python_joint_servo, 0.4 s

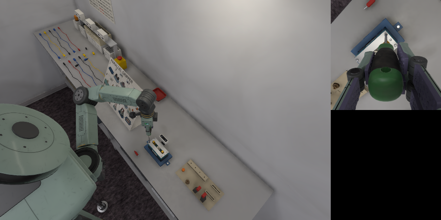R joints -59 106 57 121 58 108 157, 561 -30 230, 0 0 -100, 75 66 0, 30. Torso joints 612. Base. Camera 232 -424 1094, 45 39 -81, 68 -73 3
arm.servo_j([-1.035, 1.845, 0.995, 2.110, 1.015, 1.891, 2.738])
arm.gripper.move(0.030)
torso.move(0.612)
base.move(0.000, 0.000, 0.000)

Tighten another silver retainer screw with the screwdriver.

arm.servo_j([-1.128, 2.002, 1.056, 2.101, 0.933, 1.752, 2.165])
arm.gripper.move(0.000)
